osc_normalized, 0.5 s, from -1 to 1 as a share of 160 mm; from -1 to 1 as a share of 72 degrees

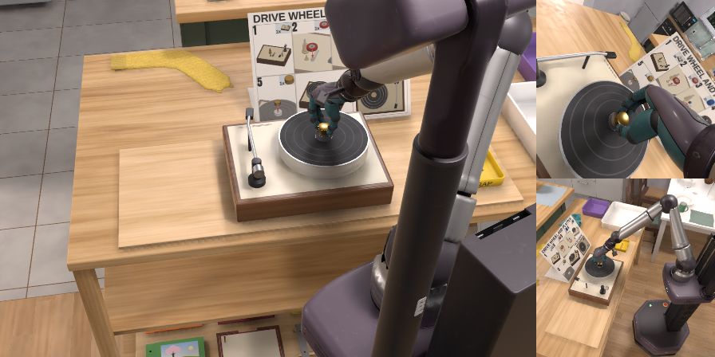R 566 -163 155, -1 -2 -100, 100 10 -1, 19, tips 15 28 124, 24 63 125, 6 62 125, -10 43 56, -22 42 51. Base. Camera -392 533 1112, 63 -36 -69, -50 -87 0

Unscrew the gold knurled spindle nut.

[0.004, -0.008, 0.009, 0.004, -0.003, 0.619, 0.90, 0.000, 0.000, 0.000, 0.000, 0.000, 0.000, 0.000, 0.000, 0.000, 0.000, 0.000, 0.000, 0.000, 0.000, 0.000, 0.000, 0.000, 0.000]
